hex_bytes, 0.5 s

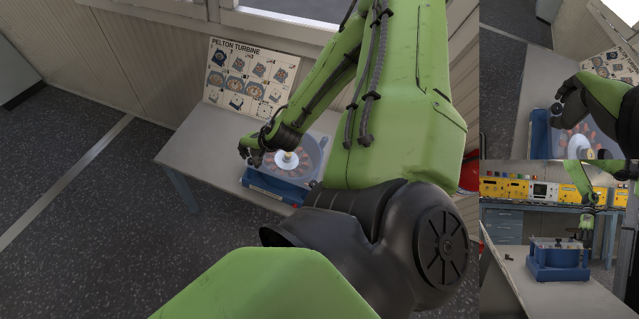R 38 572 365, 6 100 -7, -60 9 79, 39, tips 15 20 124, 24 74 125, 7 74 125, -10 40 66. Base. Head -37 57. Camera 748, 0 84 54, 100 0 0

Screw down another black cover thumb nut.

7F67F980172381F40C968800800800800800800800800800800800800800800800800800
